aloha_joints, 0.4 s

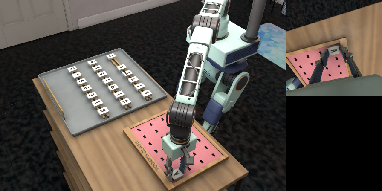R joints -41 75 1 37 -1 69 -49, 556 452 44, 0 -1 -100, 100 0 0, 47. Torso joints 405. Base. Camera 976 943 957, -38 -65 -66, -85 52 -1
[-0.708, 1.308, 0.015, 0.637, -0.022, 1.200, -0.850, 0.34, 0.405, 0.000, 0.000, 0.000]

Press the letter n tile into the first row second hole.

[-0.699, 1.260, 0.021, 0.692, -0.018, 1.189, -0.859, 0.42, 0.405, 0.000, 0.000, 0.000]
